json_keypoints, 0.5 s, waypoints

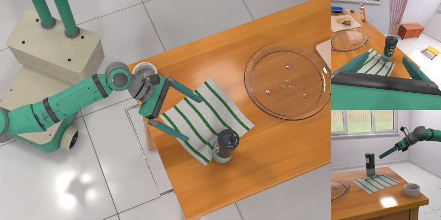R 14 877 179, -5 85 -52, 100 6 0, 128. Camera 513 1007 1504, -34 -15 -93, -39 92 0
{"arm": {"points": [19.9, 775.1, 242.1, -60.0, 872.6, 179.2, 87.7, 881.5, 179.2]}}

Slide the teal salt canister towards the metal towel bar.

{"arm": {"points": [28.9, 894.9, 171.4, -45.2, 998.5, 110.8, 102.8, 998.9, 111.2]}}
